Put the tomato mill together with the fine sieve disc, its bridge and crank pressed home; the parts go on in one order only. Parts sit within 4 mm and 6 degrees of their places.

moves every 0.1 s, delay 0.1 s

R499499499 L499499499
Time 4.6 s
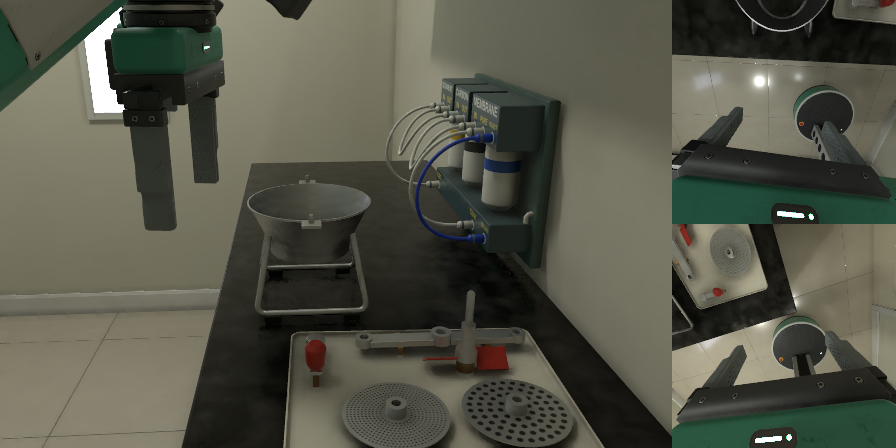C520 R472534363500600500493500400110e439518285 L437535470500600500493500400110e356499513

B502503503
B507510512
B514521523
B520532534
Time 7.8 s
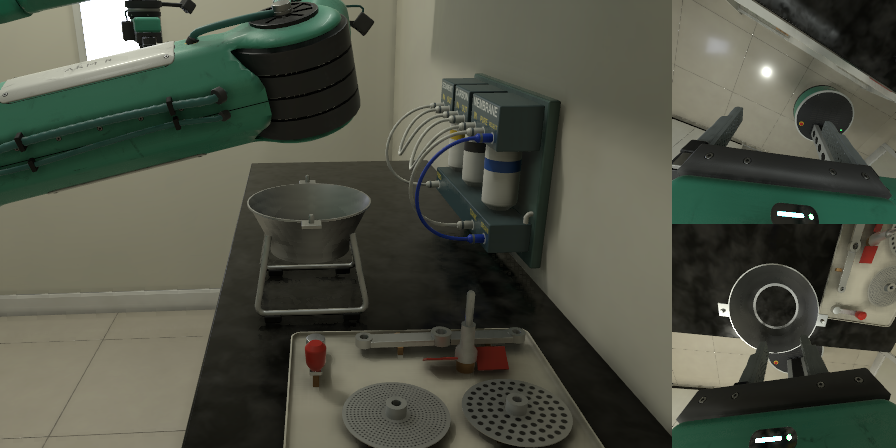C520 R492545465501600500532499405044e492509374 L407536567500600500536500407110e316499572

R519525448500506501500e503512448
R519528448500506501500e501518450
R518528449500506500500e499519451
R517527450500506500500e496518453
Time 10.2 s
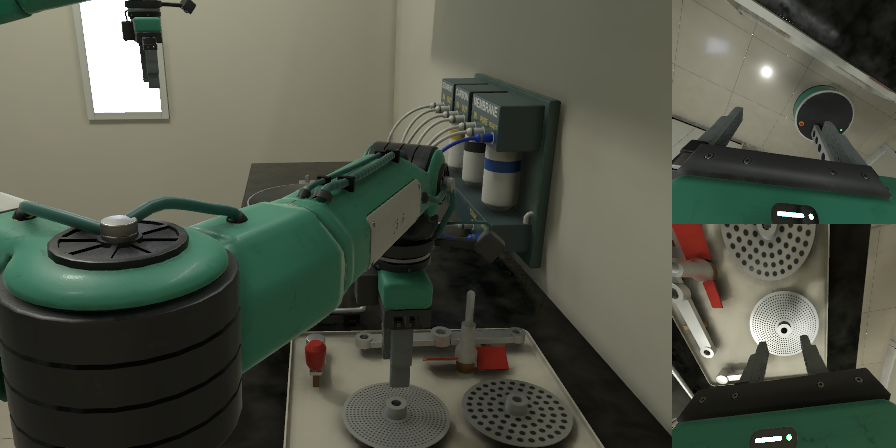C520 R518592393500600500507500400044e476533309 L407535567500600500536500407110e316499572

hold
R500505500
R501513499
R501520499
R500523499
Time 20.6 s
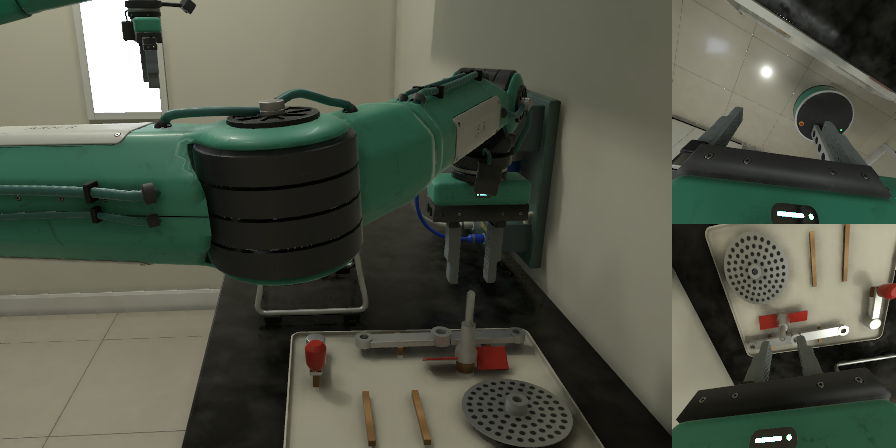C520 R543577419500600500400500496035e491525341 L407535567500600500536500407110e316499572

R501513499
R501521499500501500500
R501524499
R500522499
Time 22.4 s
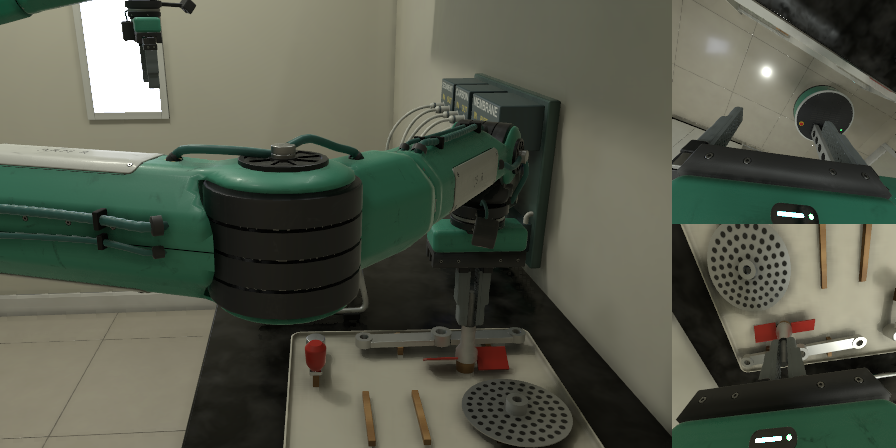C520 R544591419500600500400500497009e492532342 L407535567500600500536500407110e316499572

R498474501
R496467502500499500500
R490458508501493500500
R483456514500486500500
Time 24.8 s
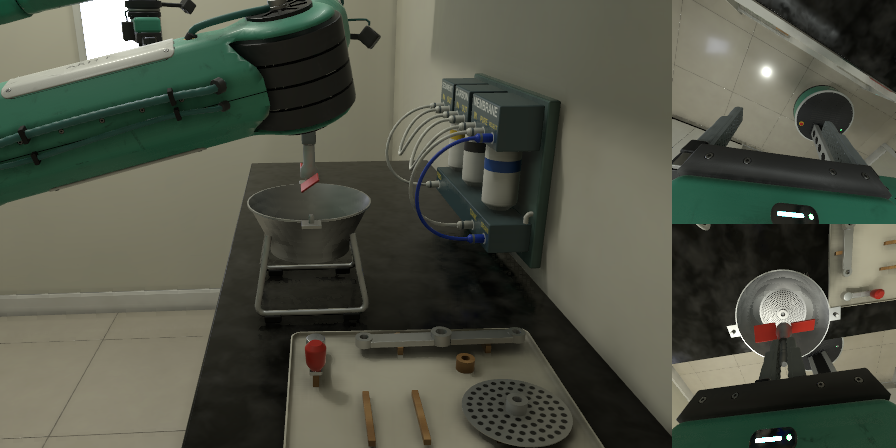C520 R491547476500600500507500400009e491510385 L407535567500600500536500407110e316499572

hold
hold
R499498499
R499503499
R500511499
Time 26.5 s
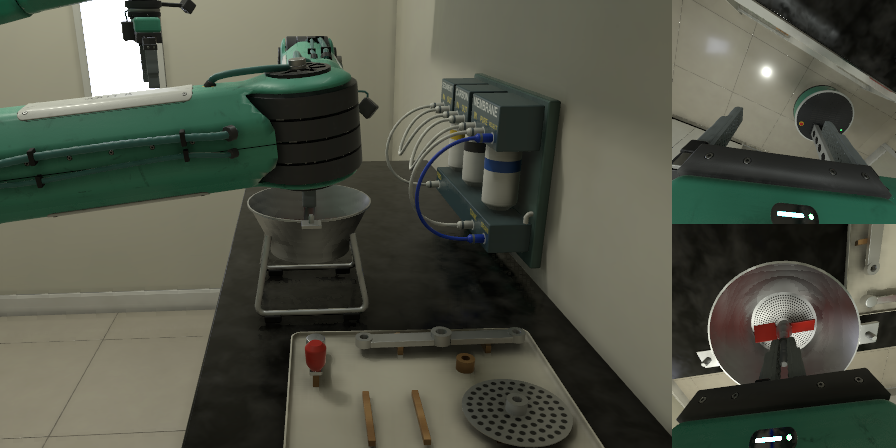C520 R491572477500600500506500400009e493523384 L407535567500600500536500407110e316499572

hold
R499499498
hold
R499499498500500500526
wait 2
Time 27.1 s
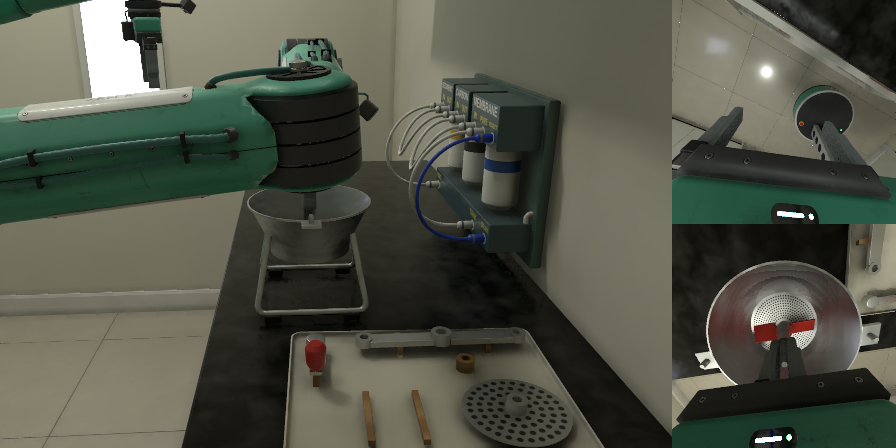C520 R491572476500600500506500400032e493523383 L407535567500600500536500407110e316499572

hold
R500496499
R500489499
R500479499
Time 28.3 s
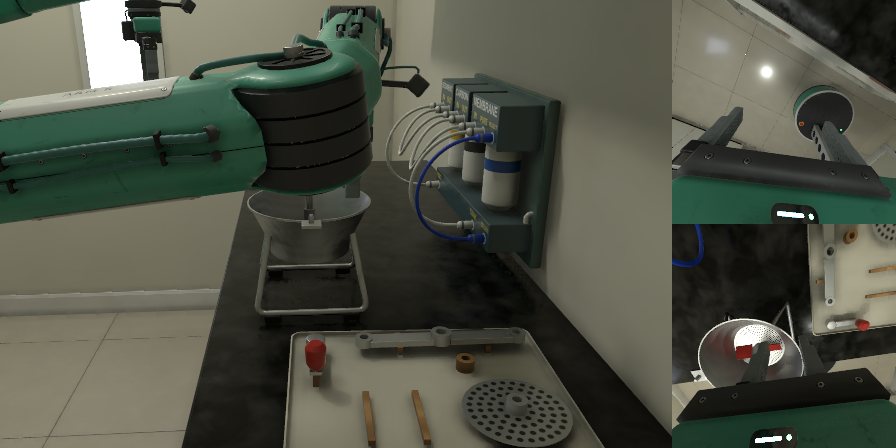C520 R511563455500600500506500400041e494520364 L407536567500600500536500407110e316499572

R539526460e500515471
R539530461e499517475
R539533463e498518477
R534533468e499516485
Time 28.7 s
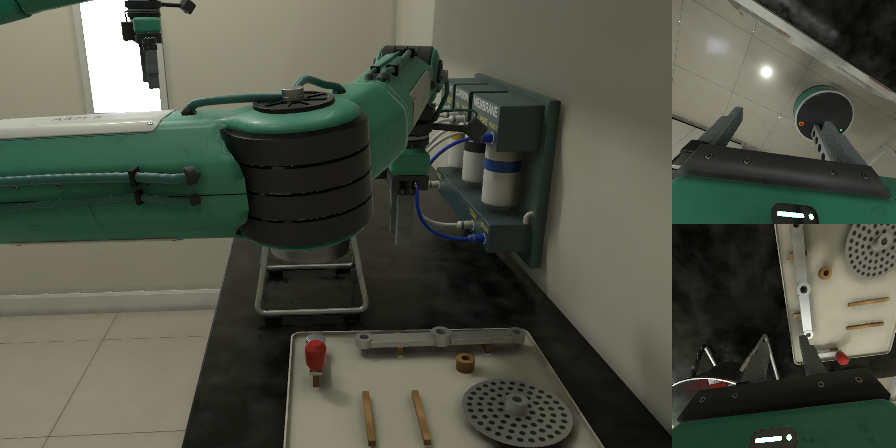C520 R528576439499600500506500400041e494527352 L407535567500600500536500407110e316499572

R527531475
R519526483
R511519490
R504513495
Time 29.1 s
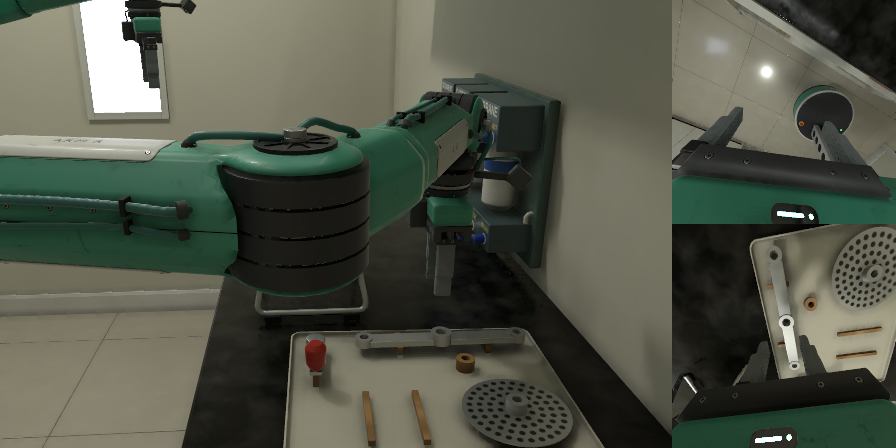C520 R537587432499600500506500400041e493532349 L407535567500600500536500407110e316499572

R501506497
hold
hold
hold
R499506499
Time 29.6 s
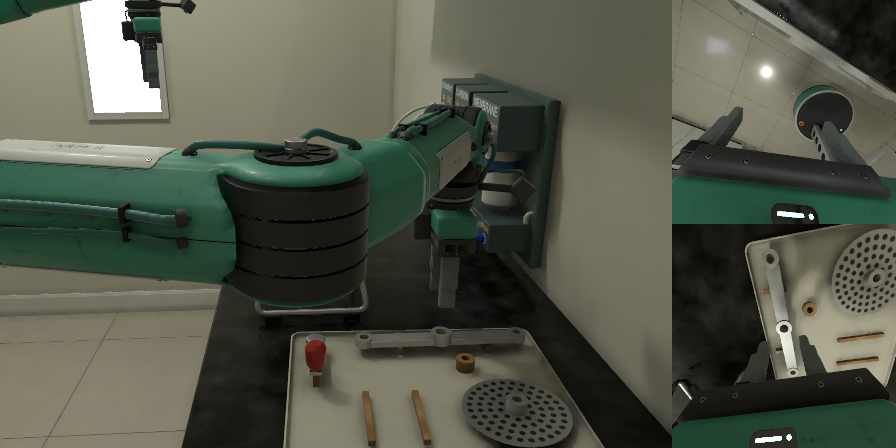C520 R537589431500600500506500400041e493533349 L407535567500600500536500407110e316499572

R499514499
R499524498
R500528498
R500525498
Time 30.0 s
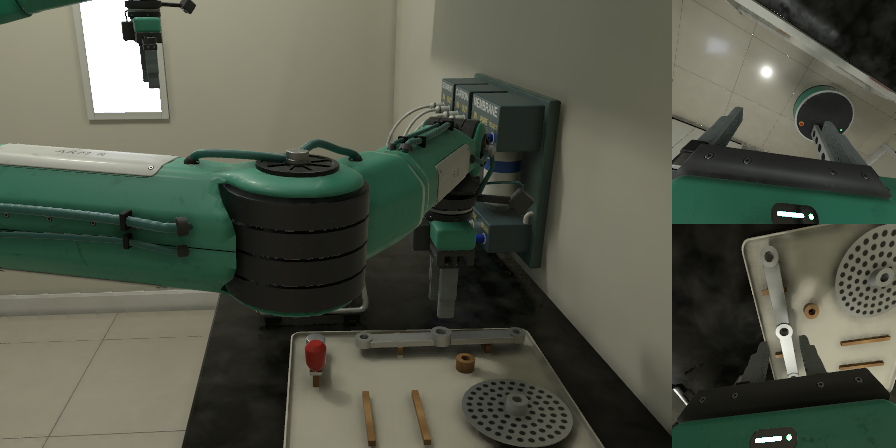C520 R537596431500600500506500400041e493537349 L407535567500600500536500407110e316499572

R499519498
R499513498e500504502
R499510498
R500505499
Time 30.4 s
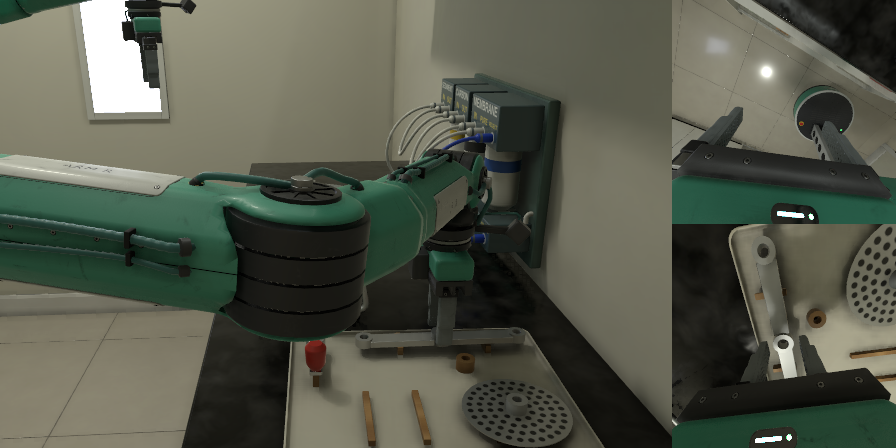C520 R537604431500600500506500400041e493539349 L407535567500600500536500407110e316499572

hold
hold
R499499499500500499460
hold
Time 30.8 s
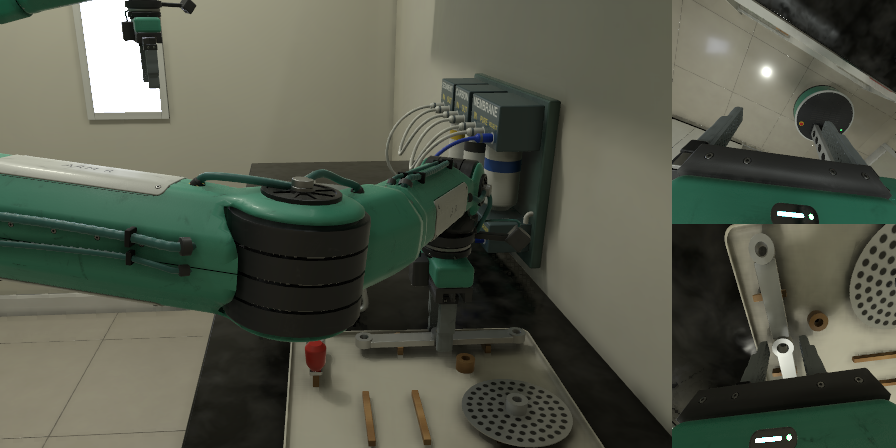C520 R537605431500600500506500400041e493540349 L407535567500600500536500407110e316499572

hold
hold
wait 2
R499491499
R499482499
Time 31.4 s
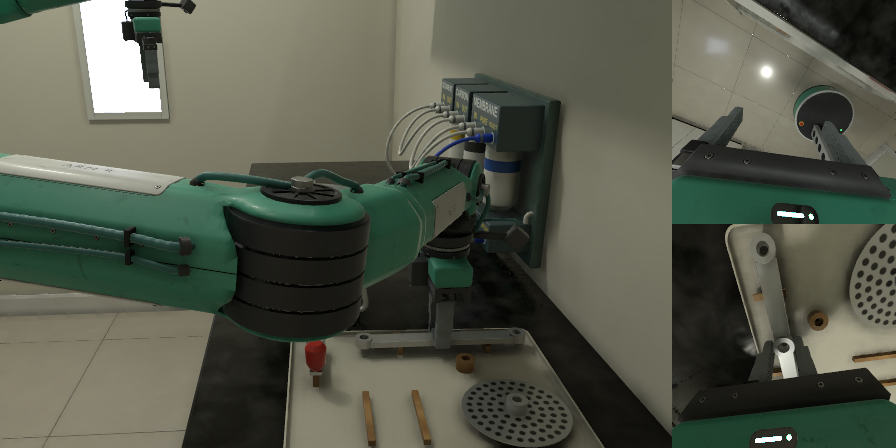C520 R537605431500600500506500400027e493540349 L407535567500600500536500407110e316499572

R497469501501498500500
R494461504500495501500
R492454507500486500500e502478505
R489453510500477500500
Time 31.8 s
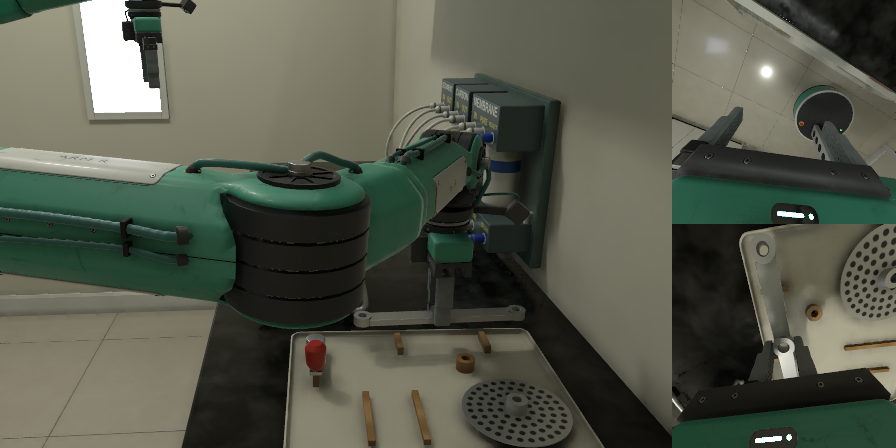C520 R536592432500600500511500401027e493533349 L407535567500600500536500407110e316499572

R487455513500472500500
R484459515500470500500
R481462518500469500500
R478464520500469500500
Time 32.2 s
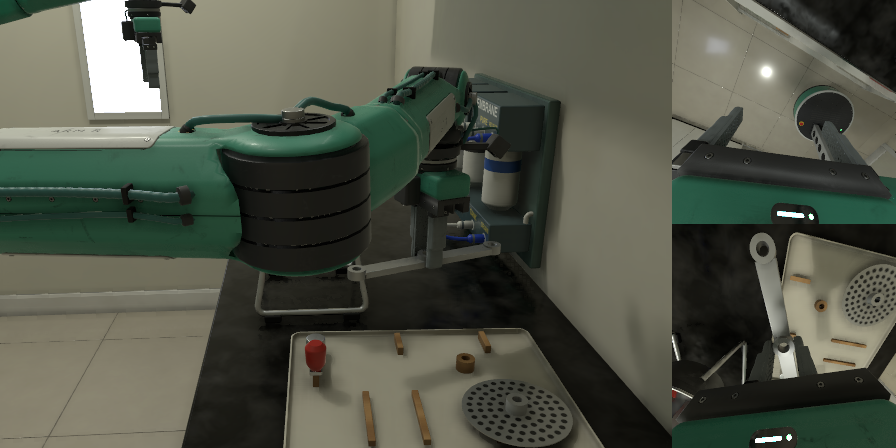C520 R530575438500600500550500413027e494526353 L407535567500600500536500407110e316499572

R476466522500469500500e501483519
R475470522500470500500e500484519
R473473524500470500500e500487521
R471477526500470500500e500490524
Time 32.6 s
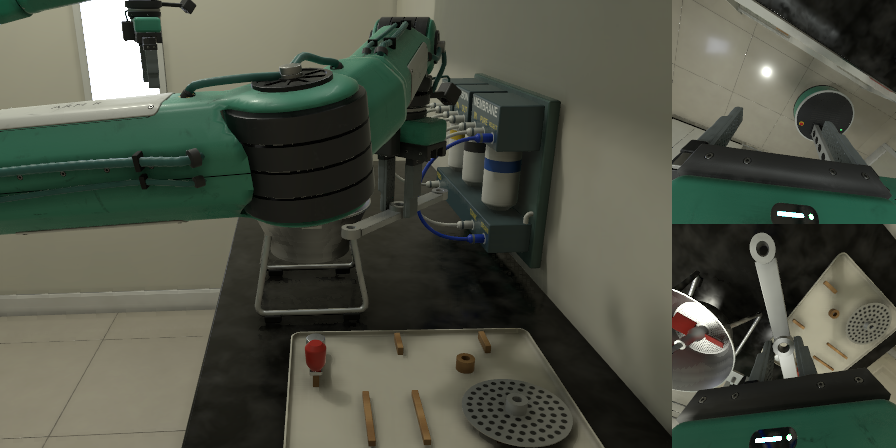C520 R520562448500600500582500443027e494519360 L407536567500600500536500407110e316499572

R468480529500469500500e500491527
R466485530500470500500e499494528
R464491531500471500500e498496530
R463497531500473500500e498499530
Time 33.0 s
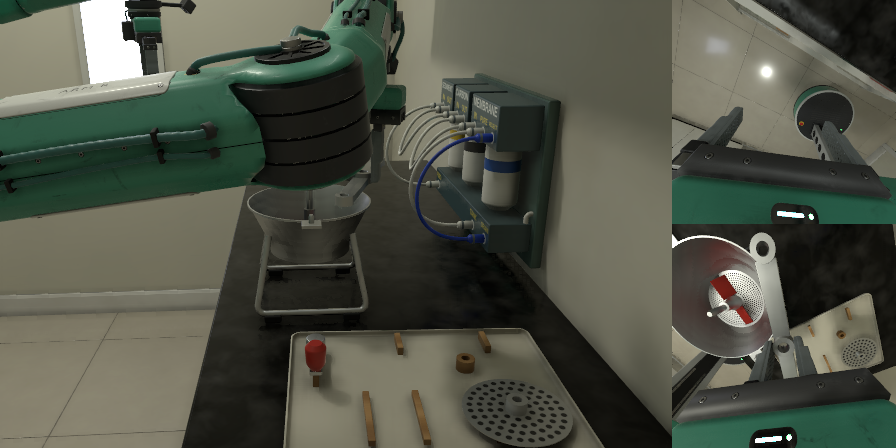C520 R507554461500600500599500484027e494516371 L407536567500600500536500407110e316499572

R464502530500482501500e498501530
R468505528501491501500e497502528
R475507522
R483505514
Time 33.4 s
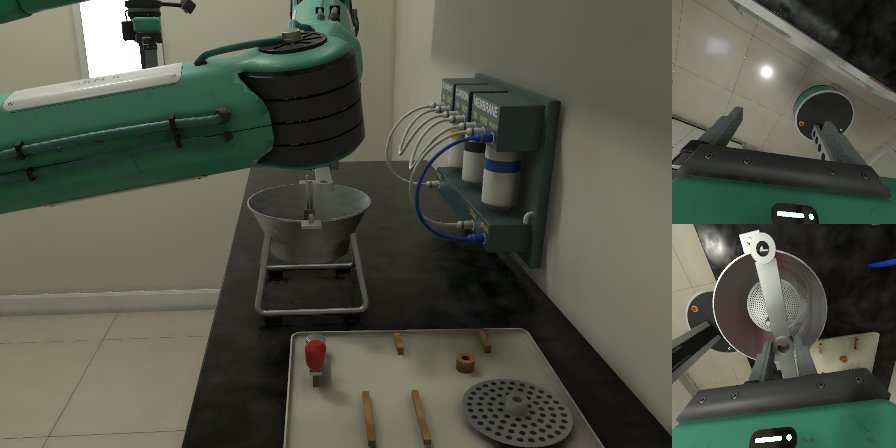C520 R493556473499600500600501507027e493517382 L407536567500600500536500407110e316499572

R491501506
hold
hold
hold
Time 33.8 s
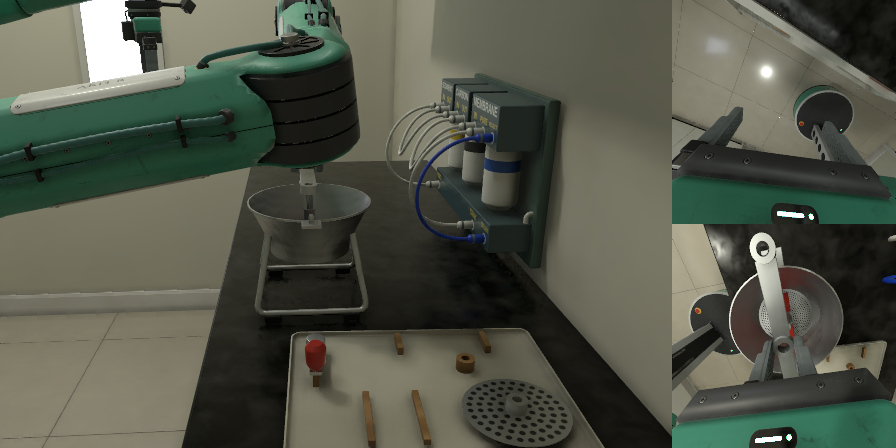C520 R490557476499600500600501507027e492517384 L407535567500600500536500407110e316499572

hold
R500500499
R501502498
R502504498
R502504497
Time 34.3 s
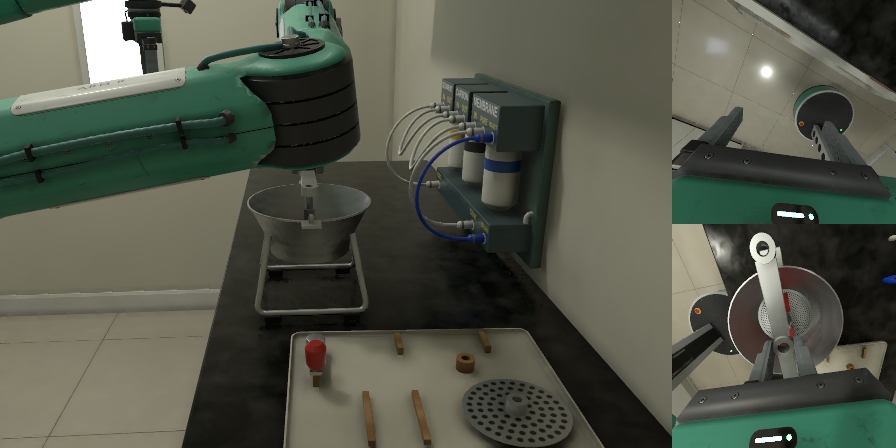C520 R491558476499600500600501507027e493518384 L407535567500600500536500407110e316499572

R501504498
R500504498
R499504499
R499504498
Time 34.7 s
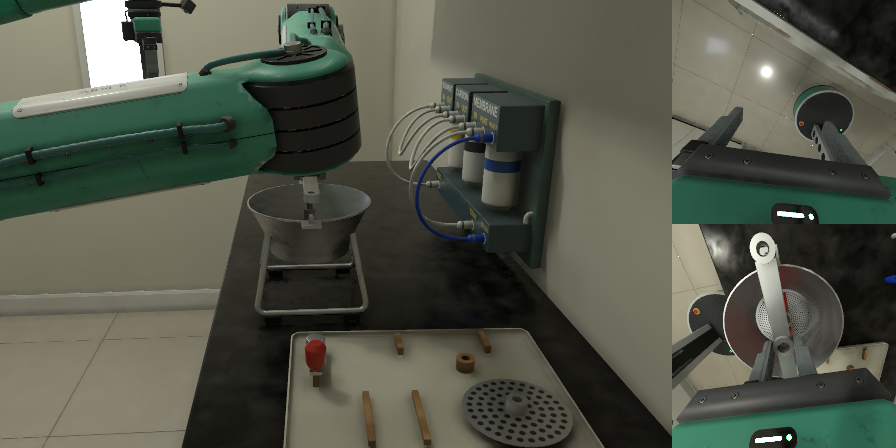C520 R492561476499600500600501507027e493519383 L407535567500600500536500407110e316499572

R499504498
R499504498
R500504499
R500504499
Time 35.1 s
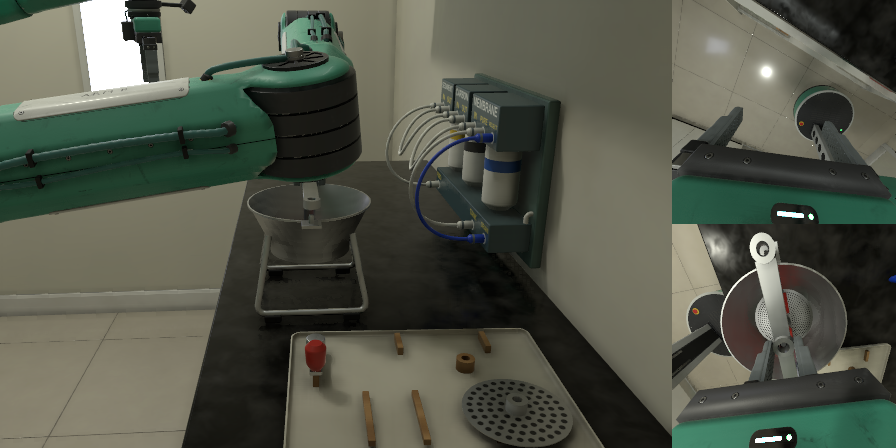C520 R491563476499600500600501507027e493520383 L407535567500600500536500407110e316499572

R500504499
R499504499500500499500
R500504499
R500504499
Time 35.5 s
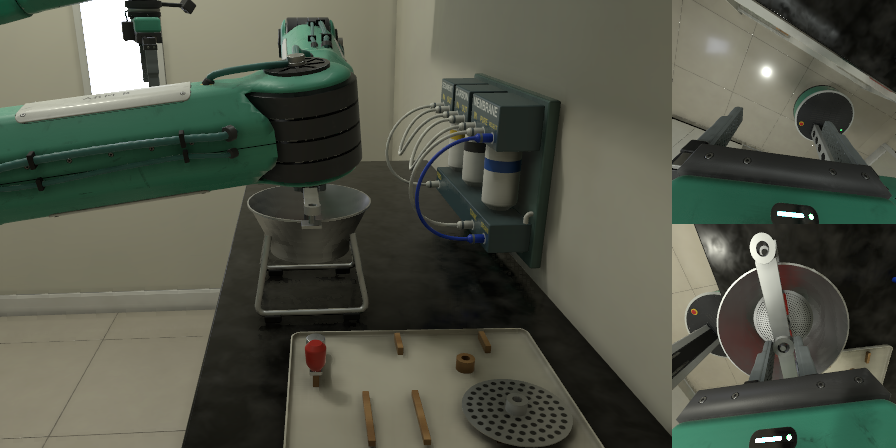C520 R492565476500600500600500507027e493521383 L407535567500600500536500407110e316499572

R500504499
R499504498
R499505499
R500506499
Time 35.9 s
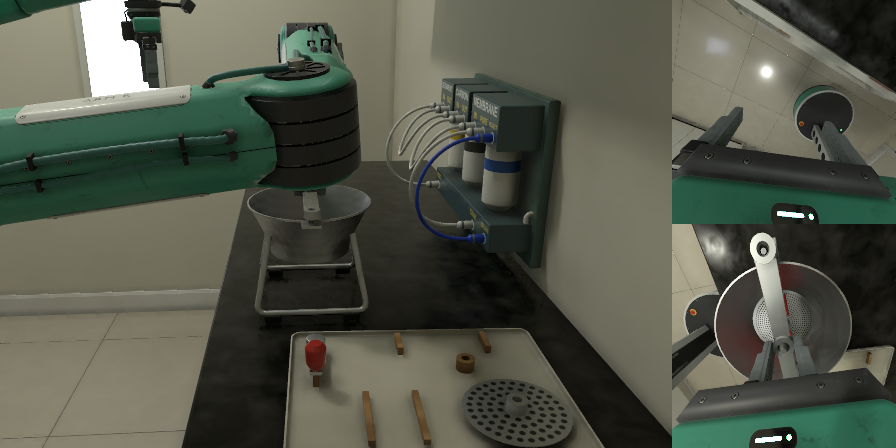C520 R491567476500600500600500506027e493523383 L407535567500600500536500407110e316499572

R500504499
R500504498
hold
hold
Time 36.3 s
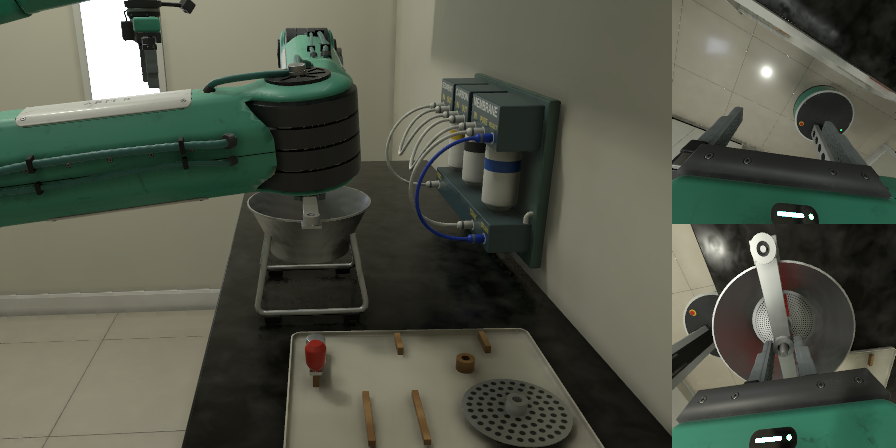C520 R491568476500600500600500506027e493523383 L407535567500600500536500407110e316499572

R501500499
R501498498
R501497498
hold
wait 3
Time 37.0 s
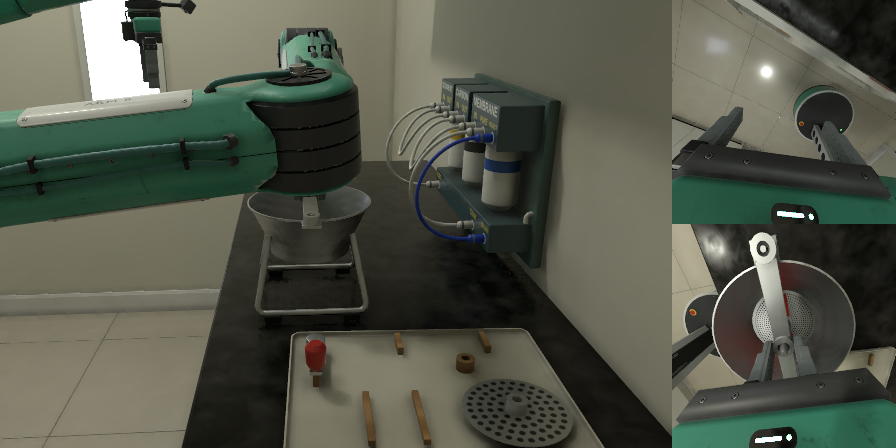C520 R491568476500600500600500506027e493523383 L407535567500600500536500407110e316499572

R499499498
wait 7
R499499498500500500515
hold
hold
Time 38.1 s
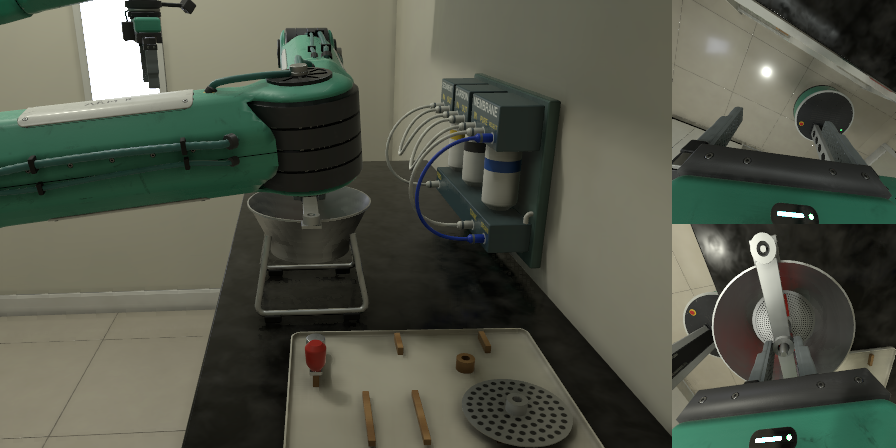C520 R491568476500600500600500506040e493523383 L407535567500600500536500407110e316499572

hold
R500497500
R500490500
R500482498
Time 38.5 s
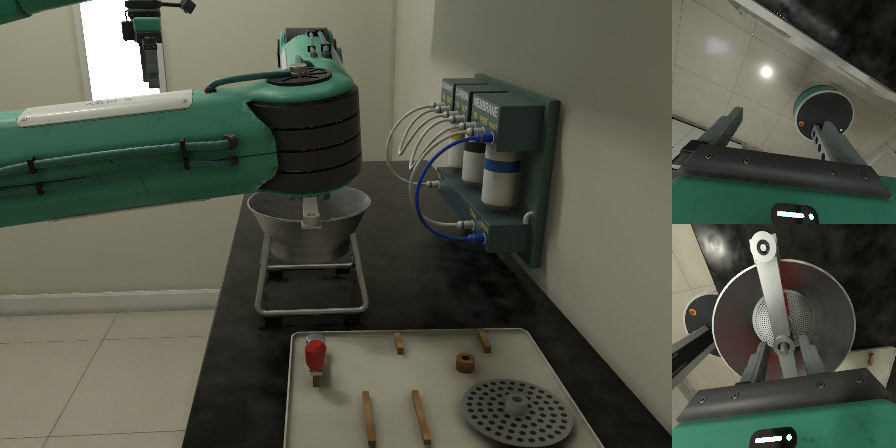C520 R491568476500600500600500506042e493523383 L407535567500600500536500407110e316499572

R499477490
R498477478
R499484460
R500494445e504501451
